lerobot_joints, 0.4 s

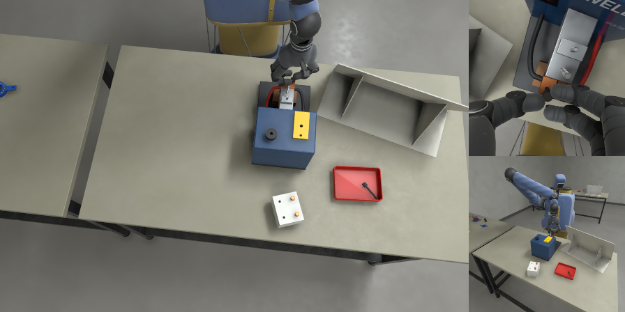R joints 134 13 -106 125 -60 30 -72, 511 89 144, 1 0 -100, 11 -99 0, 2, tips 0 -14 158, 15 14 161, -15 7 158. Torso joints 494. Base. Camera 1124 -106 1192, -32 0 -95, 3 100 -1
{"j1.pos": 133.7, "j2.pos": 12.6, "j3.pos": -106.5, "j4.pos": 124.9, "j5.pos": -59.9, "j6.pos": 30.3, "j7.pos": -72.2, "grip.pos": 1, "thumb_x.pos": 0.0, "thumb_y.pos": -14.0, "thumb_z.pos": 158.4, "index_x.pos": 15.2, "index_y.pos": 13.8, "index_z.pos": 160.7, "middle_x.pos": -15.2, "middle_y.pos": 6.7, "middle_z.pos": 158.1, "t1.pos": 493.9, "forward.pos": 0.0, "left.pos": 0.0, "turn_left.pos": 0.0}

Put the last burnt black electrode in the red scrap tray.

{"j1.pos": 134.3, "j2.pos": 12.8, "j3.pos": -106.0, "j4.pos": 124.5, "j5.pos": -60.3, "j6.pos": 31.5, "j7.pos": -72.5, "grip.pos": 0, "thumb_x.pos": 0.0, "thumb_y.pos": -9.5, "thumb_z.pos": 156.0, "index_x.pos": 15.2, "index_y.pos": 7.2, "index_z.pos": 157.8, "middle_x.pos": -15.2, "middle_y.pos": 6.3, "middle_z.pos": 157.5, "t1.pos": 493.8, "forward.pos": 0.0, "left.pos": 0.2, "turn_left.pos": 0.0}
